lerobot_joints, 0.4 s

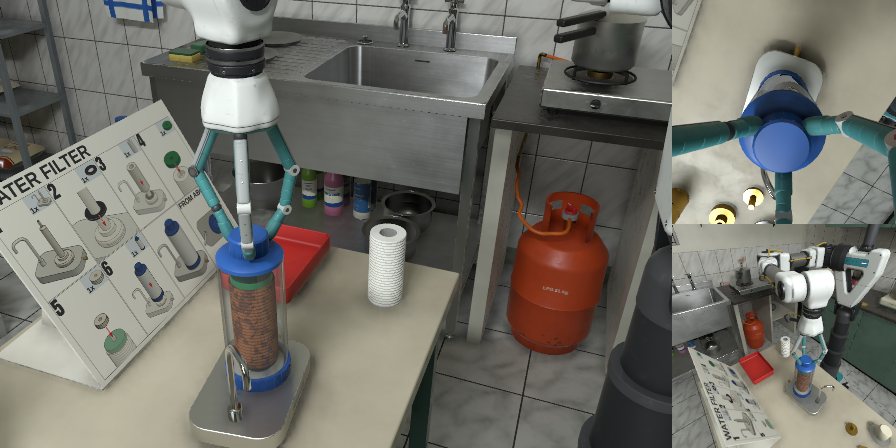R joints 90 10 -88 78 -90 92 75, 512 102 236, 0 0 -100, -99 12 0, 40, tips 0 -27 198, 21 12 199, -25 14 199. Torso joints 486. Camera 229 685 618, 25 -83 -49, -96 -29 0
{"j1.pos": 90.4, "j2.pos": 9.9, "j3.pos": -88.4, "j4.pos": 77.9, "j5.pos": -90.5, "j6.pos": 91.9, "j7.pos": 75.2, "grip.pos": 23, "thumb_x.pos": 0.0, "thumb_y.pos": -26.6, "thumb_z.pos": 198.3, "index_x.pos": 20.6, "index_y.pos": 12.1, "index_z.pos": 198.7, "middle_x.pos": -25.1, "middle_y.pos": 14.0, "middle_z.pos": 199.1, "t1.pos": 485.9}

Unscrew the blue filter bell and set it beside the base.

{"j1.pos": 90.4, "j2.pos": 9.6, "j3.pos": -88.3, "j4.pos": 77.4, "j5.pos": -90.3, "j6.pos": 91.9, "j7.pos": 43.3, "grip.pos": 14, "thumb_x.pos": 0.0, "thumb_y.pos": 13.3, "thumb_z.pos": 183.3, "index_x.pos": -25.2, "index_y.pos": -15.6, "index_z.pos": 173.7, "middle_x.pos": 23.8, "middle_y.pos": -16.9, "middle_z.pos": 173.2, "t1.pos": 486.0}
